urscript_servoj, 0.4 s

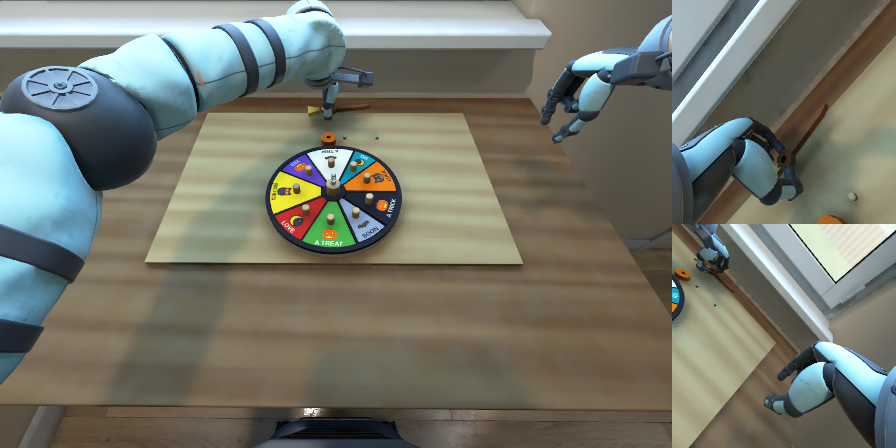R joints 137 95 -104 116 -117 72 -147, 579 -293 923, 0 1 -100, 100 0 0, 14, tips 13 21 105, 13 58 106, 5 37 62. L joints 117 24 -96 42 100 -63 66, 776 13 806, 0 0 -100, -100 5 0, 11, tips 14 -23 90, 15 -55 91, 5 -38 54. Torso joints 85. Base. Head 0 35. Camera 267 -1 1158, 55 0 -84, 0 -100 0
servoj([2.3842, 1.6608, -1.8168, 2.0287, -2.0505, 1.2614, -2.5669]) # right
rq_move(212) # right
set_thumb([0.013, 0.021, 0.105]) # right
set_index([0.013, 0.058, 0.106]) # right
set_middle([0.005, 0.037, 0.062]) # right
servoj([2.0499, 0.4167, -1.6688, 0.7407, 1.7437, -1.0970, 1.1520]) # left
rq_move(222) # left
set_thumb([0.014, -0.023, 0.090]) # left
set_index([0.015, -0.055, 0.091]) # left
set_middle([0.005, -0.038, 0.054]) # left
set_torso([0.085])
set_base([0.000, 0.000, 0.0000])
set_head([0.0014, 0.6193])

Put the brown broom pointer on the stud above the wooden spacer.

set_middle([0.005, 0.037, 0.061]) # right
servoj([2.0946, 0.4606, -1.6718, 0.8306, 1.7507, -1.1557, 1.2419]) # left
rq_move(255) # left
set_thumb([0.014, -0.026, 0.089]) # left
set_index([0.015, -0.051, 0.090]) # left
set_middle([0.005, -0.037, 0.055]) # left
set_base([0.000, 0.000, 0.0002])
